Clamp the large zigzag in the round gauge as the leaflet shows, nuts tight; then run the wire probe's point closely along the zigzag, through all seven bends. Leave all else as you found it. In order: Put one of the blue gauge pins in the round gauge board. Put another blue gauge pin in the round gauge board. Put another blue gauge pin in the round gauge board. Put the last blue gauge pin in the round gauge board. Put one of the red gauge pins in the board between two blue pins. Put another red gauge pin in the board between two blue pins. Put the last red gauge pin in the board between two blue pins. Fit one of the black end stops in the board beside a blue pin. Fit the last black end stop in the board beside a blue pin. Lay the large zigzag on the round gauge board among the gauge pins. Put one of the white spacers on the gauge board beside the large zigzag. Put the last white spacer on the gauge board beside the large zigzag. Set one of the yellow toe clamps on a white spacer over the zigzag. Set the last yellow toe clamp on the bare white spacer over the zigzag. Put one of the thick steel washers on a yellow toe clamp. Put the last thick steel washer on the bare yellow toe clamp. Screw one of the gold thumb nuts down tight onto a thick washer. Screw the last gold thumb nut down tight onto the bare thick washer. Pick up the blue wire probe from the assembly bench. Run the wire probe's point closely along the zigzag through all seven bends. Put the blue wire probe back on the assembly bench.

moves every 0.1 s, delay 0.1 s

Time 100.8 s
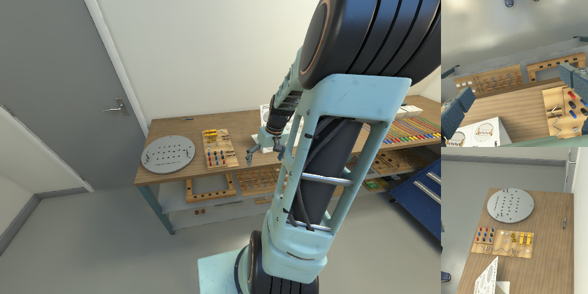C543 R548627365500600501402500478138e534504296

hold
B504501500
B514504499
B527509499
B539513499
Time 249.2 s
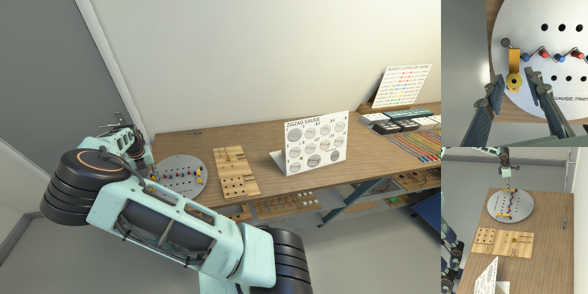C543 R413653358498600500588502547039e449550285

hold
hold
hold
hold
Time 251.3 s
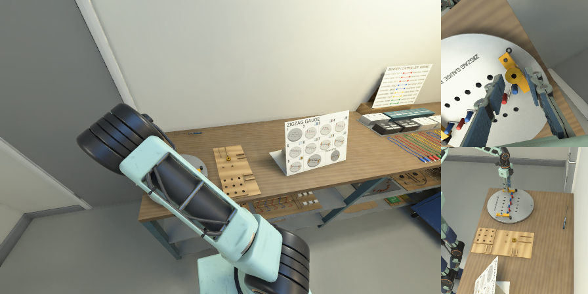C543 R413653358499600500400499502039e461538300

R500500500500446500500
R501500500500446499500
R500501499500446499500
R500500500500445500500
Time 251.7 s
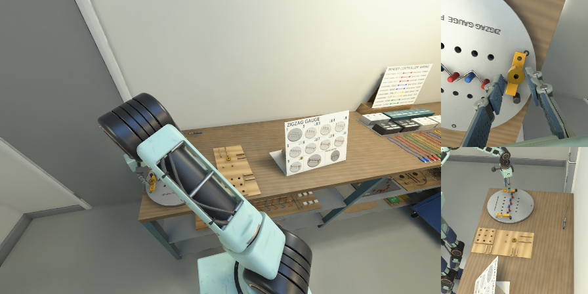C543 R413653358499600500431500428039e466537306

R500500500500445500500e509498511
R500500500500446500500
R501501499500446499500
R501501500500445499500
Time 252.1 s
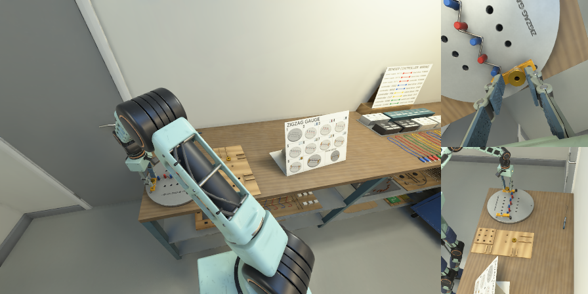C543 R413654358499600500507501400039e470536311

R500500500500446500500
R499500500500446500500
R500500499500445500500
R500501499500446500500
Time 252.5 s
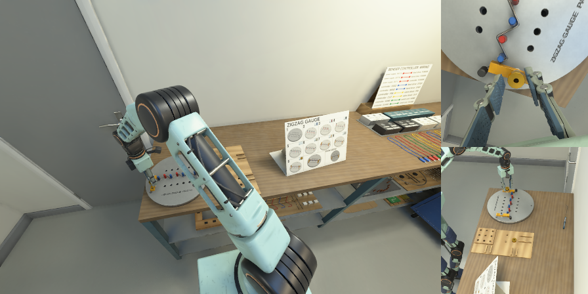C543 R413654358499600501579501439039e475536317

R500501500500446499500e508503510
R500501500500445499500
R500501499500446500500
R501500500500446500500
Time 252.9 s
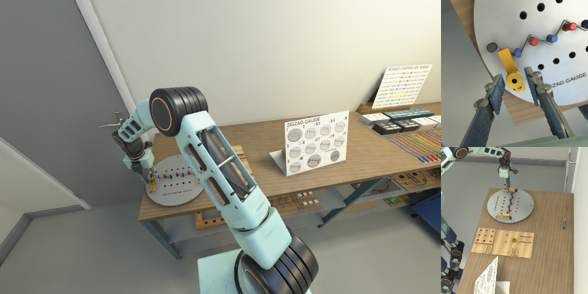C543 R413654358499600501598501517039e479538322

R500500500500446500500
R500501499499447500500
R500502498499459499500e516515521
R500501499500472499476e524525531
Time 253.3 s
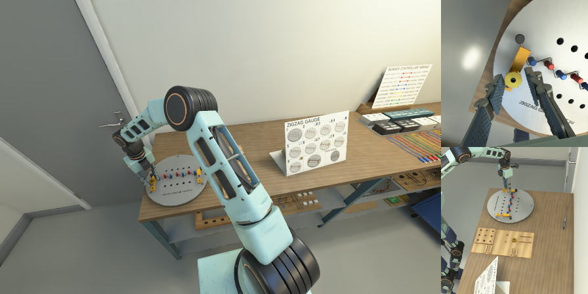C543 R413654358499600500554501584039e484541328

R500500501500485500500e521523526
R499499502500494501500
Re504504504
hold
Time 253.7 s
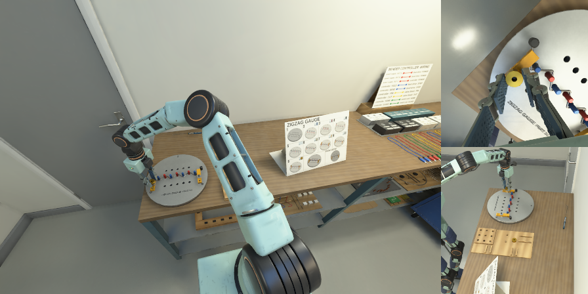C543 R413654358499600500529500596029e491549338

hold
R500500501
hold
hold
R500500501500511500500
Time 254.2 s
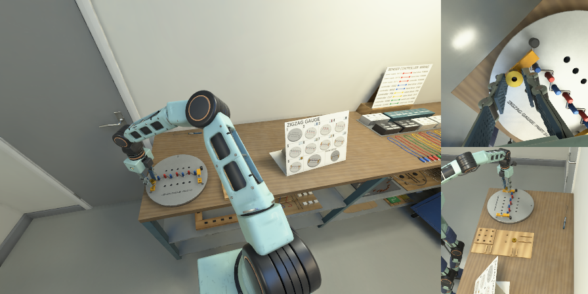C543 R413654358499600500529500596028e492549339

R500500501500524500500
R500500501500539500500
R500500502500550500500
R500500502500555500500
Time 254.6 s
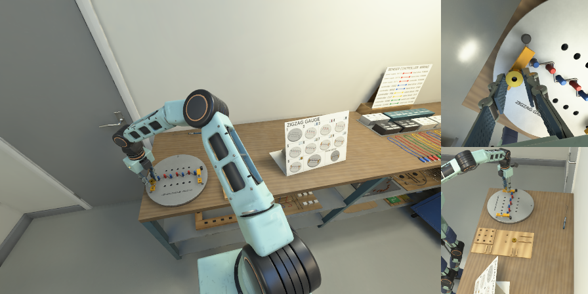C543 R413654358499600500559501581028e490547337

R500499502501556500500
R500499502501557500500
R501499503501556500500
R501499503501556500500
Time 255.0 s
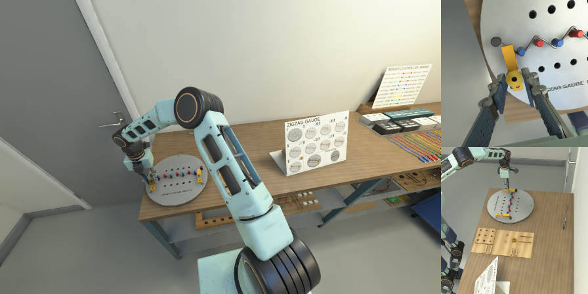C543 R413654358499600500599501512028e487543332

R501499503501556500500
R501498503501556500500
R502498503501557500500
R502498503501556500500
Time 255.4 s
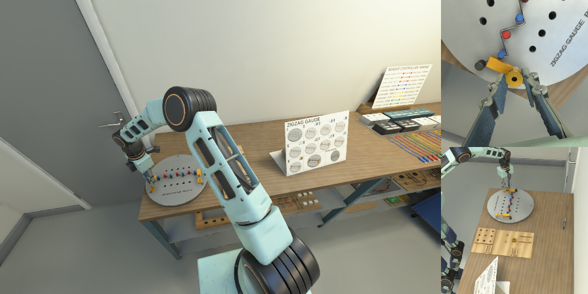C543 R413654358499600500575501434028e483540327

R502498503501556500500
R502498503501555500500
R502497503501556500500
R502497503500556500500
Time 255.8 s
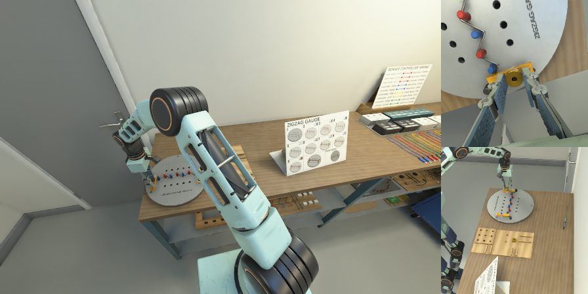C543 R413654358498600500503500400028e478538321

R502497503500556500500
R502497503501556500500
R502497503500556500500
R502496503500556500500
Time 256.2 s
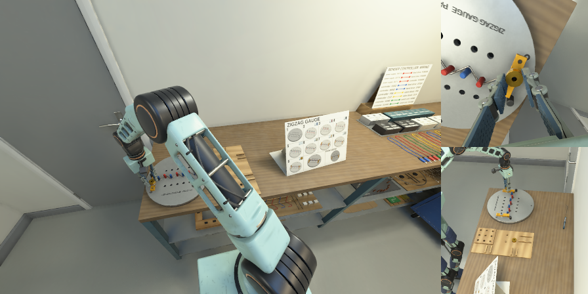C543 R413654358498600500427499431028e474536315

R502496503501557500500
R501496503501555500500
R501496503501556500500
R501495503501557500500
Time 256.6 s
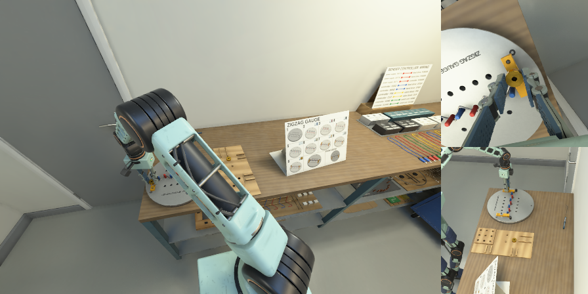C543 R413655358499600500400499507028e469536310

R501495503501556500500
R500495503501556500500
R500495504501556500500
R500494504501555500500
